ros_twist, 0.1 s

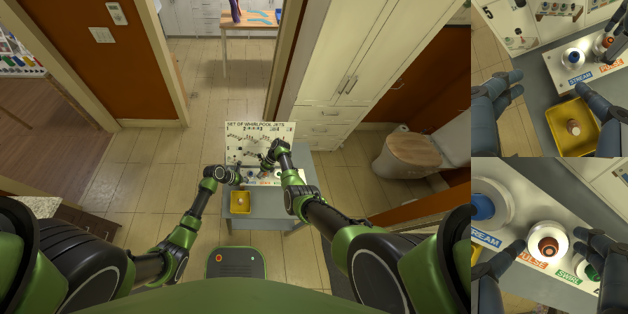R 575 -173 80, 5 -4 -100, 63 -77 6, 64, tips 0 -41 145, 12 40 146, -12 40 147. L 524 -9 167, 55 -18 -82, -45 -89 -11, 69, tips 0 44 146, 12 -43 147, -12 -43 147. Base. Camera 104 0 1005, 54 1 -84, 1 -100 0

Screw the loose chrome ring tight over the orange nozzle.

right_twist: {linear: {x: -0.001, y: 0.000, z: -0.004}, angular: {x: 0.00, y: 0.02, z: 2.01}}
right_gripper: {position: 0.064}
right_thumb: {thumb_x: 0.000, thumb_y: 0.000, thumb_z: 0.000}
right_index: {index_x: 0.000, index_y: 0.000, index_z: 0.000}
right_middle: {middle_x: 0.000, middle_y: 0.000, middle_z: 0.000}
left_twist: {linear: {x: 0.000, y: 0.000, z: 0.000}, angular: {x: 0.00, y: 0.00, z: 0.00}}
left_gripper: {position: 0.070}
left_thumb: {thumb_x: 0.000, thumb_y: 0.000, thumb_z: 0.000}
left_index: {index_x: 0.000, index_y: 0.000, index_z: 0.000}
left_middle: {middle_x: 0.000, middle_y: 0.000, middle_z: 0.000}
cmd_vel: {linear: {x: 0.000, y: 0.000}, angular: {z: 0.00}}
